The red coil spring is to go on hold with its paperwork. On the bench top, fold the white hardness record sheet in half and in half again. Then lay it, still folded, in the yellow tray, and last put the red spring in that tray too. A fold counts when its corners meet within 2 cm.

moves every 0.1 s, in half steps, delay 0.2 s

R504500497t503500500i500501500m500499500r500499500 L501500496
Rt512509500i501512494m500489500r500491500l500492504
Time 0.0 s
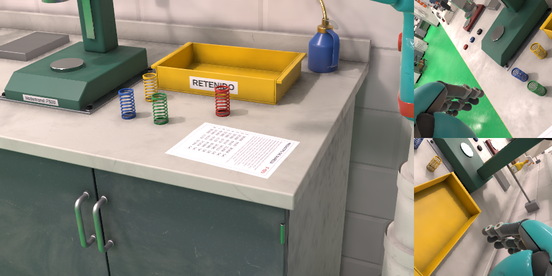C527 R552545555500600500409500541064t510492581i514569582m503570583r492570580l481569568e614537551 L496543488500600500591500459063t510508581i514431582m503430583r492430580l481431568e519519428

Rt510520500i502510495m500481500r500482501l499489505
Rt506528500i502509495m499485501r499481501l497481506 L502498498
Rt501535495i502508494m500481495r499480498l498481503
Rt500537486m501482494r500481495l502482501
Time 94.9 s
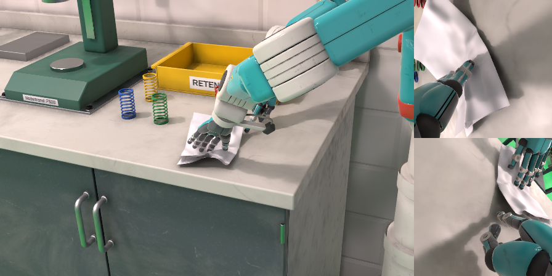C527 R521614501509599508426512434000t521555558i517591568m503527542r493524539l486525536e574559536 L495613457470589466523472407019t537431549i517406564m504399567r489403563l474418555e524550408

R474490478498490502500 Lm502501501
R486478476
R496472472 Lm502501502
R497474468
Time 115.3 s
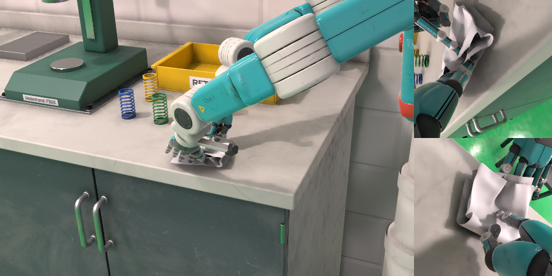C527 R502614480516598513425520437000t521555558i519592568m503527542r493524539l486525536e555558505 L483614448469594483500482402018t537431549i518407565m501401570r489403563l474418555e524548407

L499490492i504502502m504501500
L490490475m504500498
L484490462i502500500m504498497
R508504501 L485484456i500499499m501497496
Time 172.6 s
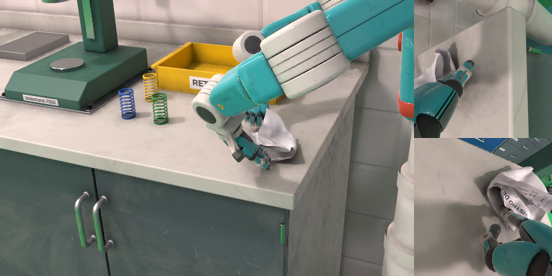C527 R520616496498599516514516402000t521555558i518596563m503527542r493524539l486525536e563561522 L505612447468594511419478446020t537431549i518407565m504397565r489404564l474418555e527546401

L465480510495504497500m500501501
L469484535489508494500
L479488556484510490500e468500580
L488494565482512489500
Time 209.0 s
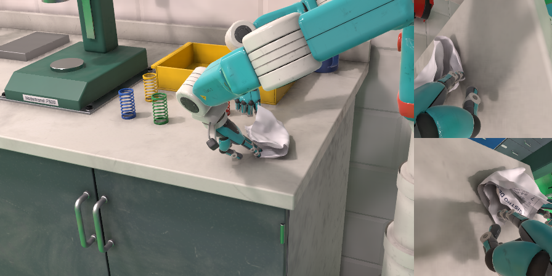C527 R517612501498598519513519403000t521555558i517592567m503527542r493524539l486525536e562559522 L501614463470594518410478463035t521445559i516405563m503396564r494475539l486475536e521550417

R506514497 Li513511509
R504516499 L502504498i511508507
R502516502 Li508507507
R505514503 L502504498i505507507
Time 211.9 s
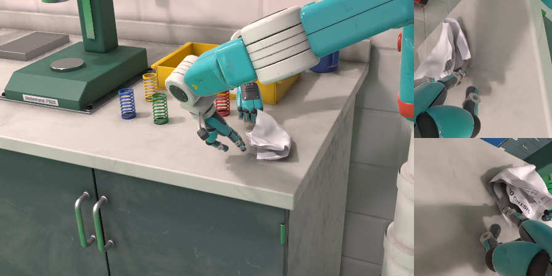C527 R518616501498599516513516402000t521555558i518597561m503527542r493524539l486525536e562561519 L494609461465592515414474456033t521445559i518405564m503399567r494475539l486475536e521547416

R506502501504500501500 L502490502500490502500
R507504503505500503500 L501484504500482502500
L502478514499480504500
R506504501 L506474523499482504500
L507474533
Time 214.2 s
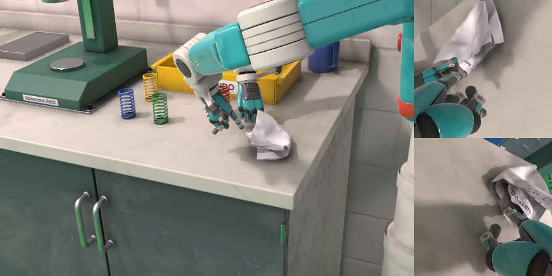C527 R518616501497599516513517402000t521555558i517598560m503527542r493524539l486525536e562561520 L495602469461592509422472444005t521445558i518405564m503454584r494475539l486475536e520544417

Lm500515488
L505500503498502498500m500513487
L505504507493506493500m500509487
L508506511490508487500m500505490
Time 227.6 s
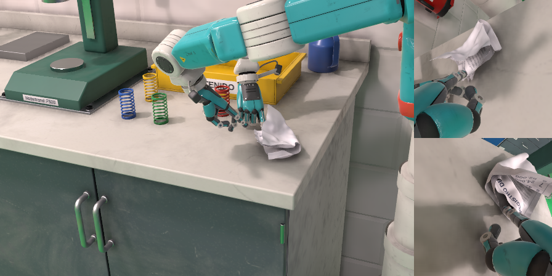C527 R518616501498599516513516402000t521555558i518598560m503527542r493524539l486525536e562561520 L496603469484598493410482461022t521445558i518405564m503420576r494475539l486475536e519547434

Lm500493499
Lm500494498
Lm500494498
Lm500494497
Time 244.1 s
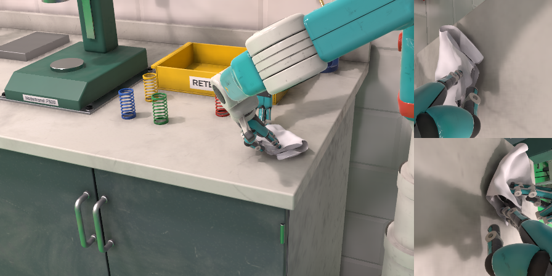C527 R519614502474595516503517402034t521555559i518595564m503602567r493524539l486525536e573564531 L511614468464592514417475450035t520445559i515403561m500396564r494475539l486475536e522550414

R480470524
R477462510
R481462493
R487468482
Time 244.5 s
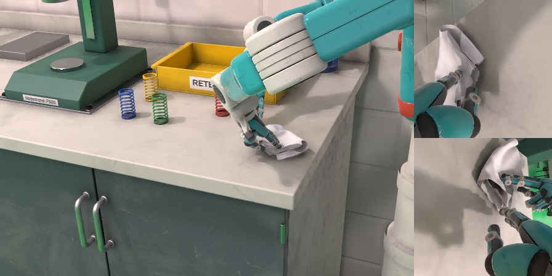C527 R514608506474595516503517402034t521555559i518595564m503602567r493524539l486525536e570561531 L511614468464592513417475450035t520445559i515403561m500396564r494475539l486475536e522550414

R493478481
hold
R504496497
hold
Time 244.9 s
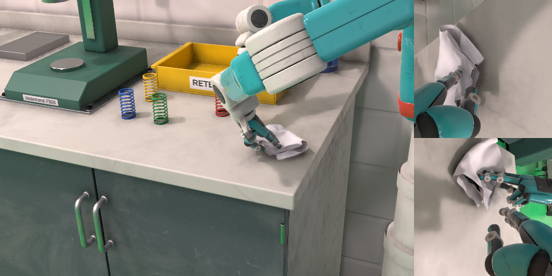C527 R512604503474595516503518402034t521555559i518595564m503602567r493524539l486525536e568559530 L511614468464592513417475450036t520445559i515403561m500396564r494475539l486475536e522550414

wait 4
R504500501
hold
hold
hold
R514498500 L500504500
R525500502 L498504500
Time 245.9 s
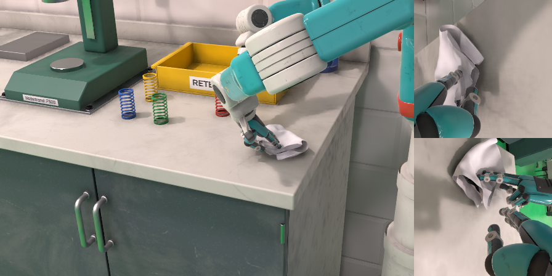C527 R512604503474595516503518402034t521555559i518595564m503602567r493524539l486525536e568559530 L511614468464592513417475450036t520445559i515403561m500396564r494475539l486475536e522550413

R535500502 L496504501
R539500504 L494504501
R539500502 L492504501
R535502500 L492504501
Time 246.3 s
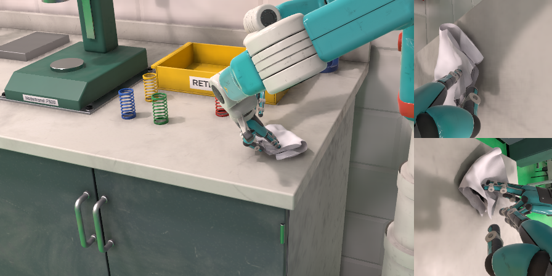C527 R519604504474595516503518402034t521555559i518595564m503602567r493524539l486525536e573560534 L510614468464592513417475451036t520445559i516402560m502395562r494475539l486475536e522550414

R529500501 L494504501
R522500500 L494504501
R512500500
hold
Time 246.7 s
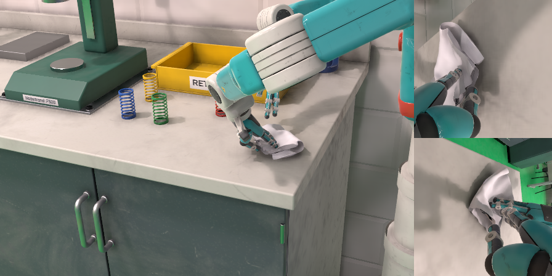C527 R524604504474595516503518402034t521555559i518595564m503602567r493524539l486525536e578560537 L509614468464592513417475451037t520445559i517402560m502395562r494475539l486475536e522550415

hold
hold
L500504498
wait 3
R509510492
R514524488
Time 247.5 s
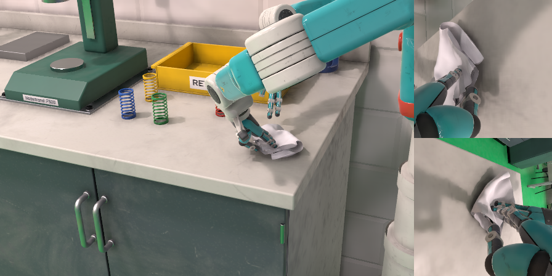C527 R524605504474595516503518402034t521555559i518595564m503602567r493524539l486525536e578560537 L509614469464592513417475451037t520445559i516402559m502395562r494475539l486475536e522550415

R517532491
R513534496
R510532500
R509526503 Lt500500499
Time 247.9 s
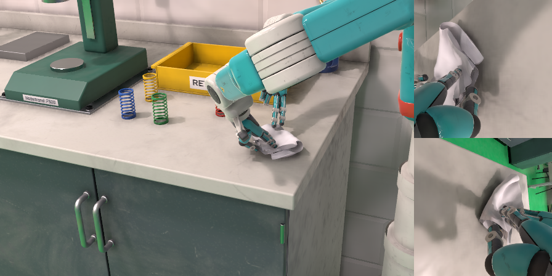C527 R527611502474595516503517402034t521555559i518595564m502602567r493524539l486525536e579563536 L509614468464592513417475451037t520445559i516402559m502395562r494475539l486475536e522550415

R505518503
R503514504
R501514504
R501514504
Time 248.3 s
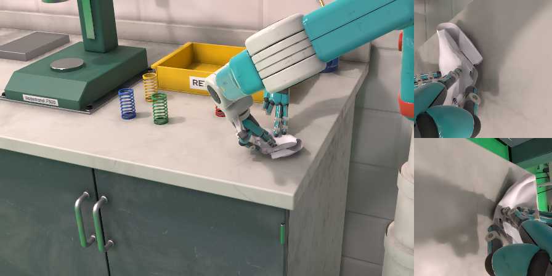C527 R527615503474595515503517401036t521555559i518596561m501603565r493524539l486525536e580565535 L509614468464592513417474451037t520445558i516402559m502395562r494475539l486475536e522550415

R503510504i500498503
hold
hold
hold
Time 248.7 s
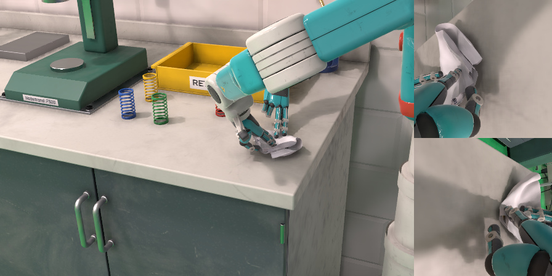C527 R528616504474595514503516401037t521555559i517598559m501605562r493524539l486525536e580565535 L509614469464592513417474451037t521445558i516402559m502395562r494475539l486475536e522550415

R501496496
R501488492
R501474492
R503462491
R506456485
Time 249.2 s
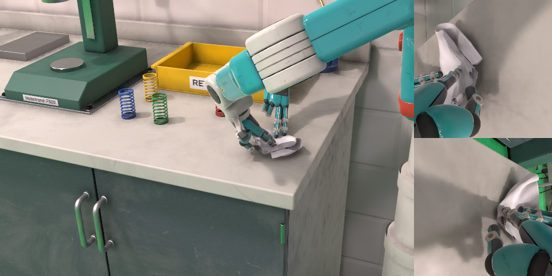C527 R527614503474595515503517401035t521555559i518596563m502602566r493524539l486525536e580564535 L509614469464592513417475451037t520445558i516402559m502395562r494475539l486475536e522550415

R510462474
R514484463
R516508461
R516530473
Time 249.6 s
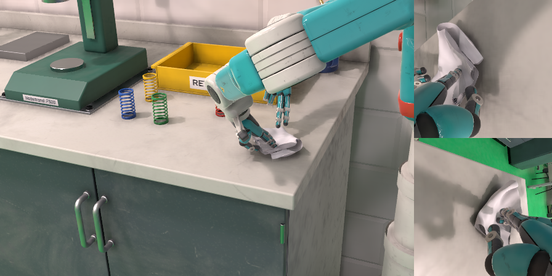C527 R528607499474595516503518402034t521555559i518595564m503602567r493524539l486525536e580563536 L509614469464592513417475451037t520445558i516402559m502395562r494475539l486475536e522550415

R515540492
R511534502
R505524505
R503518506
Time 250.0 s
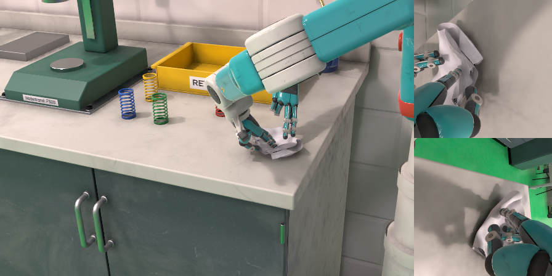C527 R531613495474595516503517402034t521555559i517596563m503602567r493524539l486525536e581566534 L509614468464592513417475451037t520445558i516402559m502395562r494475539l486475536e522550415

R501516504
R501514504
hold
hold
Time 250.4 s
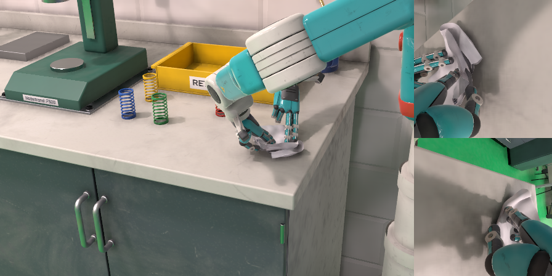C527 R531615496474595514503516401037t521555559i516599558m502604564r493524539l486525536e581567534 L509614469464592513417474451036t521445558i516402560m502395562r494475539l486475536e522550415

Rt500500499
hold
R502502498e492494499
R501494494
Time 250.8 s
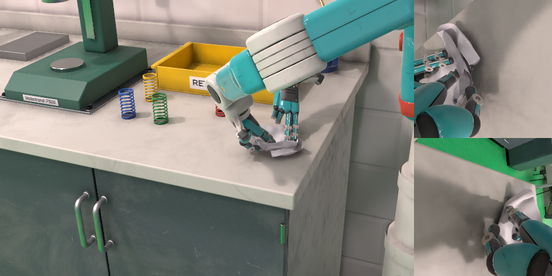C527 R531616496474595514503515401037t521555558i516599558m501604563r493524539l486525536e582567534 L509614469464592513417475451036t521445558i517402560m502395562r494475539l486475536e522550415

R501482492
R501470494
R499456496
R499446492
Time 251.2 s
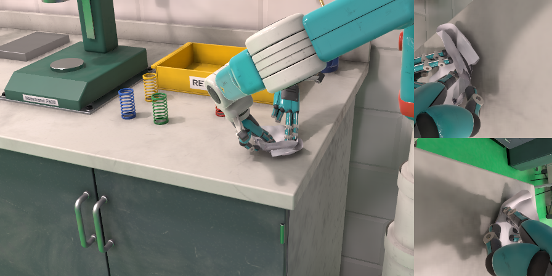C527 R531612495474595515503517401034t521555558i517595563m503602567r493524539l486525536e581565535 L509614468464592513417475451037t520445558i516402559m502395562r494475539l486475536e522550415

R500452486
R502470475
R502484477
R502494488t500500501
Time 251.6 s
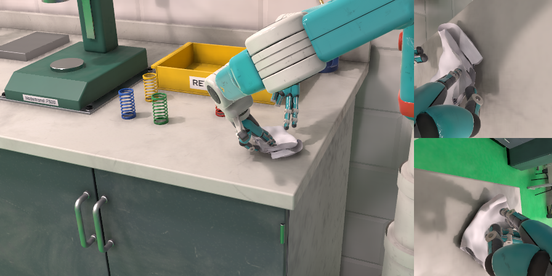C527 R531604493474595516503518402034t521555558i518595564m503602567r493524539l486525536e579562536 L509614468464592513417475451037t520445558i516402559m502395562r494475539l486475536e522550415

hold
hold
R504512489
R507526479
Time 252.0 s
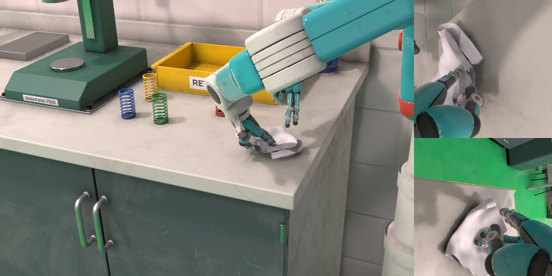C527 R531603491474595516503518402034t521555559i518595564m503602567r493524539l486525536e578562535 L509614468464592513417475451037t520445558i516402559m502395562r494475539l486475536e522550415

R507534481
R508538489
R509536492
R508532497
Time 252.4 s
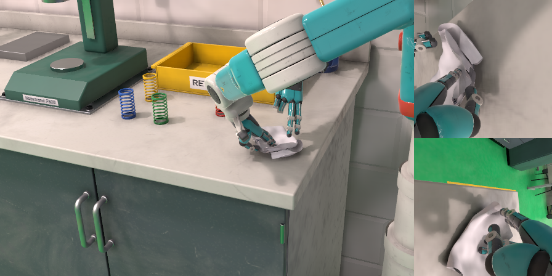C527 R532608487474595516503518402034t521555559i518595564m503602567r493524539l486525536e578566533 L509614468464592513417475451037t521445558i516402559m502395562r494475539l486475536e522550415

R504524501
R503518504
R501516506
R501516506
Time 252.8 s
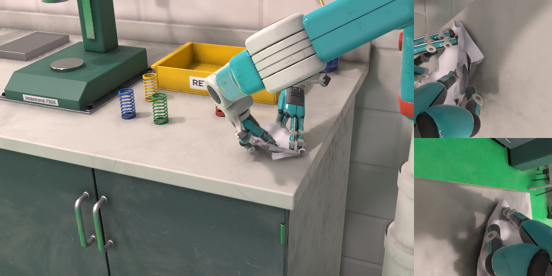C527 R533614487474595516503517401036t521555559i517597561m501603565r493524539l486525536e579568531 L509614468464592513417475451037t521445558i516402559m502395562r494475539l486475536e522550415

R503512504
R502508502
hold
hold
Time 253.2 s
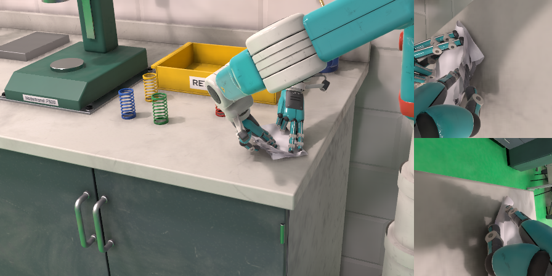C527 R533616487474595514503516401038t521555559i517599558m500605562r493524539l486525536e579568531 L509614468464592513417474451037t520445558i516402559m502395562r494475539l486475536e522550415

R502496498
R501488494
R501474496
R502462502
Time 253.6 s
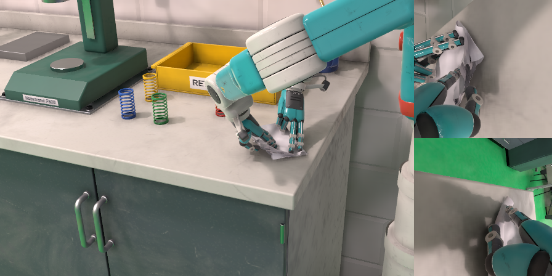C527 R533615487474595514503516401036t521555559i517598560m501604564r493524539l486525536e579568531 L509614468464592513417475451037t520445558i516402559m502395562r494475539l486475536e522550415

R497452517
R488450536
R477464556
R466482566
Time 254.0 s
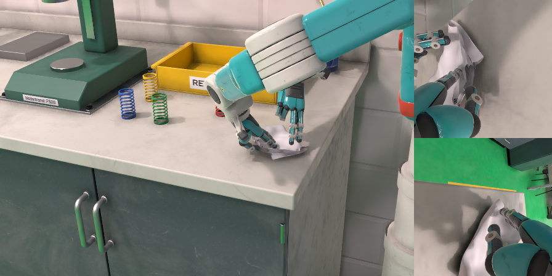C527 R532607489474595516503517402034t521555559i518595564m503602567r493524539l486525536e578564535 L509614468464592513417475451037t520445558i516402559m502395562r494475539l486475536e522550415

R452494556
R443496538
R450498518
R464498506
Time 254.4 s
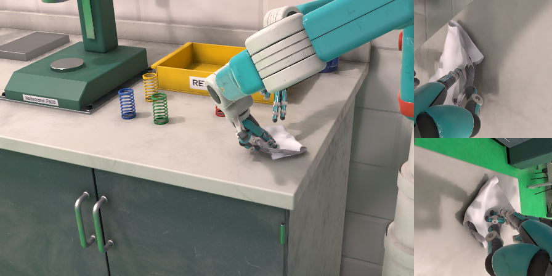C527 R521604502474595516503517402034t521555559i518595564m503602567r493524539l486525536e575560535 L509614469464592513417475451037t521445558i516402559m502395562r494475539l486475536e522550415

R482498501
hold
hold
hold
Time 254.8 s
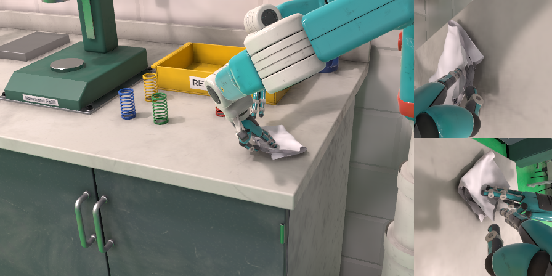C527 R516604503474595516503517402034t521555559i518595564m503602567r493524539l486525536e571560532 L509614468464592513417475451037t521445558i516402559m502395562r494475539l486475536e522550415

R511510490
R517522481
R516530483
R511534490
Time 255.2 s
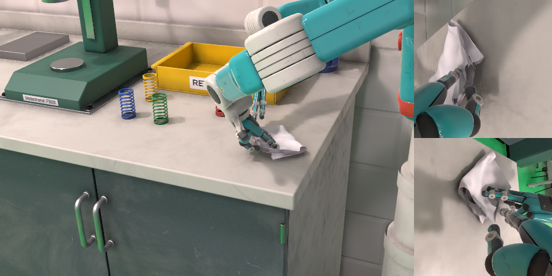C527 R518606501474595516503518402034t521555559i518595564m503602567r493524539l486525536e572561532 L509614468464592513417475451037t520445558i516402559m502395562r494475539l486475536e522550415

R505534495
R504528499
R502520502
R501516504
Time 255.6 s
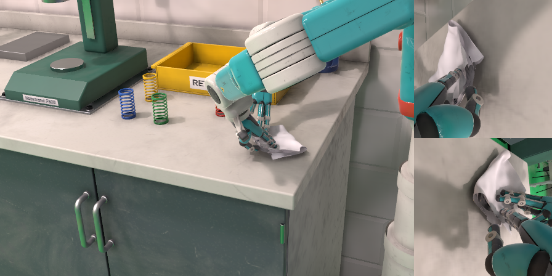C527 R519613500474595516503518402034t521555559i518595564m503602567r493524539l486525536e572564530 L509614468464592513417475451037t520445558i516402559m502395562r494475539l486475536e522550415

R501514504
R501512504
R503510504
hold
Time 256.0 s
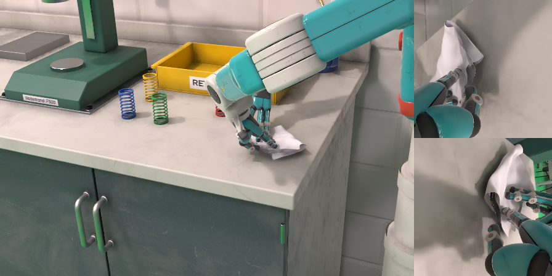C527 R518616501474595515503516401037t521555559i517598560m502605563r493524539l486525536e572565529 L509614468464592513417474451037t520445558i516402559m502395562r494475539l486475536e522550415

hold
hold
L504498501
L509490503
L507478503
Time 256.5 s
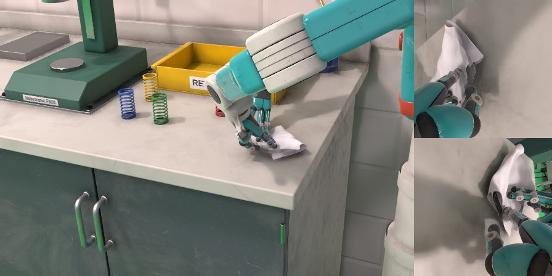C527 R518616501474595514503516401037t521555559i516598560m501605563r493524539l486525536e572565529 L509614469464592513417474451036t520445558i517403561m502396563r494475539l486475536e522550415

L502468502
L484462503
L466464501
L450480504
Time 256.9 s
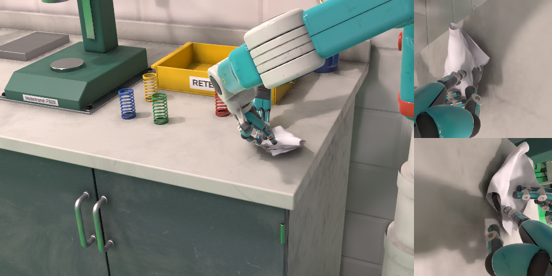C527 R518616501474595514503516401037t521555559i516598560m501605562r493524539l486525536e573565529 L509609469463592513417473451033t521445558i518405564m503399567r494475539l486475536e521547414

L464494502
hold
hold
R504498499500500500500
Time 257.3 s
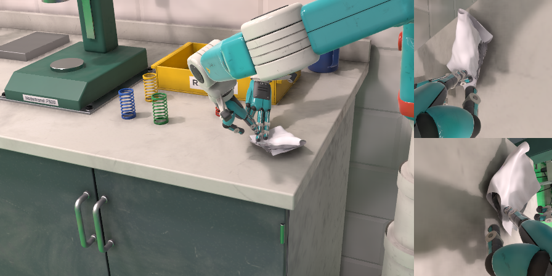C527 R518616501474595514503516401037t521555559i516598560m501605562r493524539l486525536e573565529 L501606470463592513417473451033t520445558i518405564m503399567r494475539l486475536e521547417

hold
R502500500 Lt500500501
hold
hold
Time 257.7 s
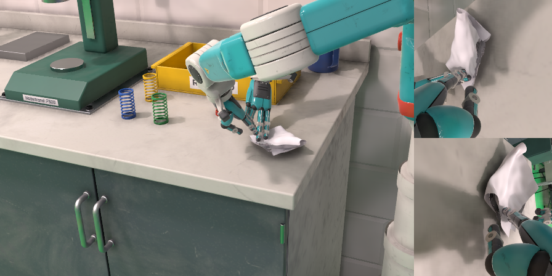C527 R518616501474596513503514401036t521555559i517597561m502604564r493524539l486525536e573565529 L501606470462592513417473451033t521445558i518405564m503399567r494475539l486475536e521547416

R502502500506500501500 L476500502
R502504500508500501500 L454502503
L464502502
hold
hold
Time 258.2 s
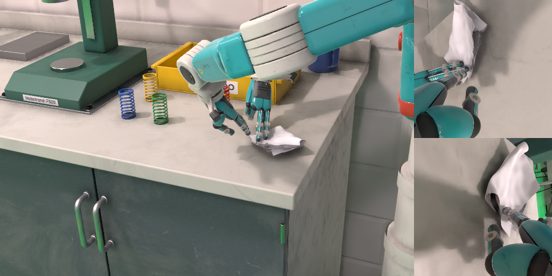C527 R518616501474595515503516401037t521555559i517598560m501605563r493524539l486525536e573565529 L494606470463592513417473451033t521445559i518405564m503399567r494475539l486475536e520548421

hold
hold
hold
L502498498
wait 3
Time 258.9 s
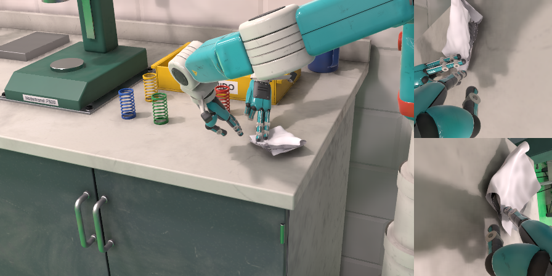C527 R518616501474595515503516401037t521555559i516598560m501605562r493524539l486525536e573565529 L494606470462592513417473451033t521445559i518405564m503399567r494475539l486475536e520548421

L515494490
L525490480
L530486471
L532486471
L528486475
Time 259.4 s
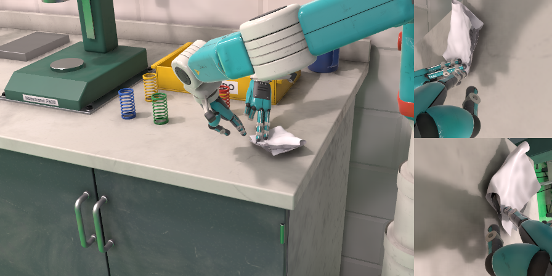C527 R518616501474595515503516401037t521555559i516598560m501605563r493524539l486525536e573565529 L497605467462592513417473451033t521445559i518405564m503399567r494475539l486475536e521546415

L519490483
L511494490
L506498497
hold
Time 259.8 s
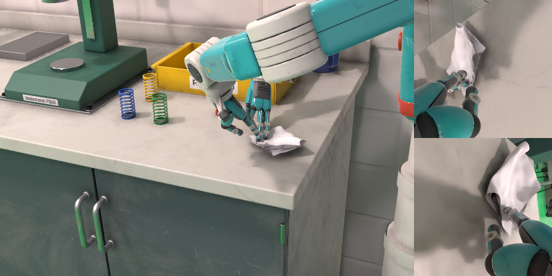C527 R518616501474595515503516401037t521555559i516598560m501605563r493524539l486525536e573565529 L501603463462592513417473451033t521445559i518405564m503399567r494475539l486475536e522545410

hold
hold
L518500501
L535502502
L541506503
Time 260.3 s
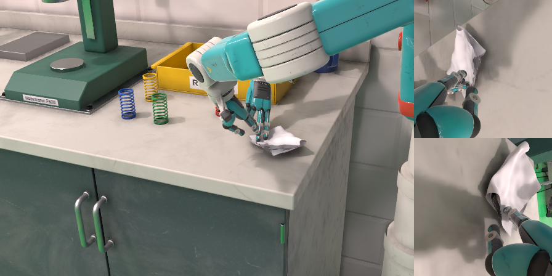C527 R518616501474595515503516401037t521555559i516598560m501605562r493524539l486525536e572565529 L503603463462592513417473451033t521445559i518405564m503399567r494475539l486475536e522545409

L537514502
L524526498
L513536496e500512510
L505534495
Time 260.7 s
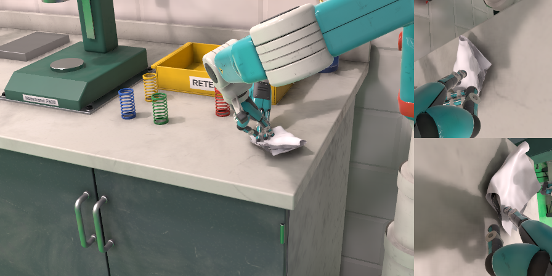C527 R518616501474595515503516401037t521555559i516598560m501605563r493524539l486525536e572565529 L509605464462592513417473451033t521445559i518405564m503399567r494475539l486475536e523546408

L503526495
L501520496
L502516498
L500514498
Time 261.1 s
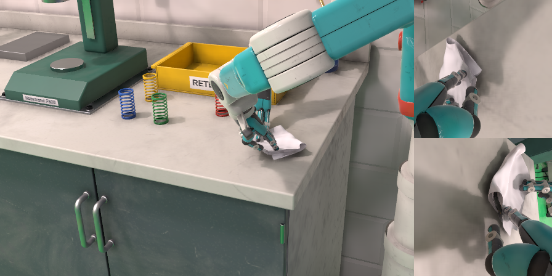C527 R518616501474595515503516401037t521555559i516598560m501605562r493524539l486525536e572565529 L510612463462592513417473451033t521445559i517405564m503399567r494475539l486475536e523548409

L499512496
R502504502 L500510498498500502500
hold
hold
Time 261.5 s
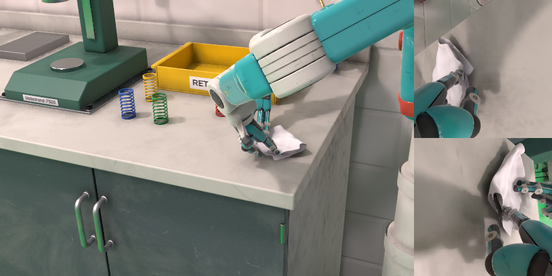C527 R518616501474595515503516401037t521555559i516598560m501605563r493524539l486525536e572565529 L509614462464592513417474450036t521445559i516402560m501397564r494475539l486475536e524549410

R502500500
R504498497
R503494495
R503492493504500501500 L502506500
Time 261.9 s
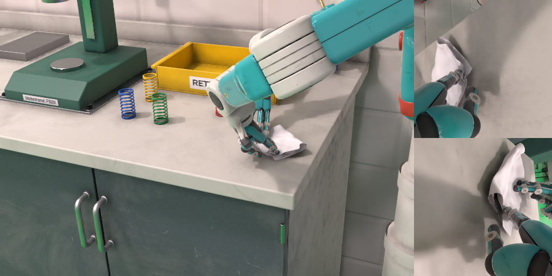C527 R518616501474595515503517401036t521555559i517597561m502605563r493524539l486525536e572565529 L509614462464592514417475450036t521445559i516402560m501397564r494475539l486475536e524549410

R501494494504498501500
R501496496502494500500
R501498496500490500500
R499498496500490500500
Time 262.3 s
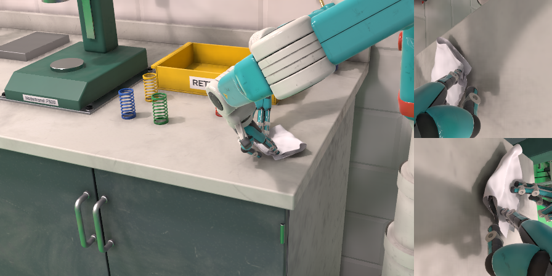C527 R518614499473595516504518402034t521555559i517595564m502602567r493524539l486525536e572564529 L509614462464592514417475450036t521445559i516402560m501396564r494475539l486475536e524549410

R499498496502490500500
R501498496502492500500
R501500496500494502500
hold
